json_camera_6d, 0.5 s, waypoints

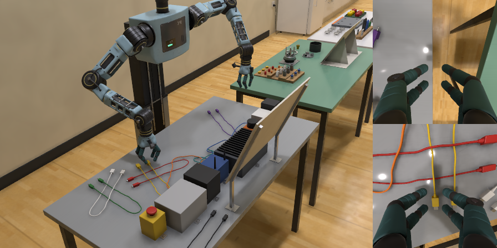R -177 163 1773, 6 87 49, -91 25 -34, 28, tips 19 -22 131, 19 22 131, -19 22 131, -19 -22 131. L 358 -237 2273, 5 87 49, 60 -42 68, 24, tips 19 20 131, 19 -20 131, -19 -21 131, -19 21 131. Base. Camera 1051, -6 -87 -49
{"right": {"position": [-0.177, 0.163, 1.773], "rotation": [0.417, 0.426, -0.803, -0.907, 0.249, -0.339], "gripper": 0.028, "thumb": [0.019, -0.022, 0.131], "index": [0.019, 0.022, 0.131], "middle": [-0.019, 0.022, 0.131], "ring": [-0.019, -0.022, 0.131]}, "left": {"position": [0.358, -0.237, 2.273], "rotation": [-0.796, -0.260, 0.546, 0.603, -0.421, 0.678], "gripper": 0.024, "thumb": [0.019, 0.020, 0.131], "index": [0.019, -0.020, 0.131], "middle": [-0.019, -0.021, 0.131], "ring": [-0.019, 0.021, 0.131]}, "base": [0.000, 0.000, 0.000]}

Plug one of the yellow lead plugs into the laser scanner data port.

{"right": {"position": [-0.176, 0.193, 1.793], "rotation": [0.459, 0.414, -0.786, -0.887, 0.268, -0.376], "gripper": 0.018, "thumb": [0.019, -0.017, 0.131], "index": [0.019, 0.017, 0.131], "middle": [-0.019, 0.015, 0.131], "ring": [-0.019, -0.014, 0.131]}, "left": {"position": [0.358, -0.237, 2.273], "rotation": [-0.796, -0.260, 0.546, 0.603, -0.421, 0.678], "gripper": 0.024, "thumb": [0.019, 0.021, 0.131], "index": [0.019, -0.020, 0.131], "middle": [-0.019, -0.021, 0.131], "ring": [-0.019, 0.021, 0.131]}, "base": [0.000, 0.000, 0.000]}
